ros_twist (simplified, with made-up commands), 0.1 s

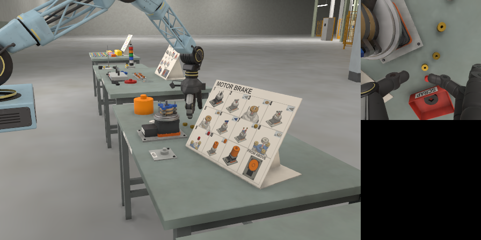R 839 205 74, 0 -1 -100, 56 83 -1, 41, tips 0 -39 164, 30 122 160, 0 26 160, -30 121 160. Base. Camera 186 -1097 472, 40 87 -28, 91 -42 0

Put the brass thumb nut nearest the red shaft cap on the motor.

twist: {linear: {x: 0.022, y: 0.013, z: -0.078}, angular: {x: -0.02, y: -0.01, z: -0.17}}
gripper: {position: 0.031}
thumb: {thumb_x: 0.000, thumb_y: 0.028, thumb_z: -0.002}
index: {index_x: 0.000, index_y: 0.000, index_z: 0.000}
middle: {middle_x: 0.000, middle_y: 0.000, middle_z: 0.000}
ring: {ring_x: 0.000, ring_y: 0.000, ring_z: 0.000}
cmd_vel: {linear: {x: 0.000, y: 0.000}, angular: {z: 0.00}}
